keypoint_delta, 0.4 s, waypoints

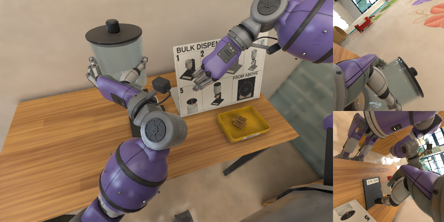R 104 324 338, -38 89 27, -58 0 -81, 21, tips 15 22 125, 15 72 125, 6 44 74, -10 40 66. L -121 232 317, -7 1 100, 100 0 7, 96, tips 15 18 121, 21 -110 123, 4 -110 124, -13 -110 120. Base. Head -22 55. Camera 1375, 0 82 58, 100 0 0

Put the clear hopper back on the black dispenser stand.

R500501500497499497502499504t500500500i500500500m500500500r500500499 L576505491449501513457499469t501465505i499522506m501513501r501508502 B500500500
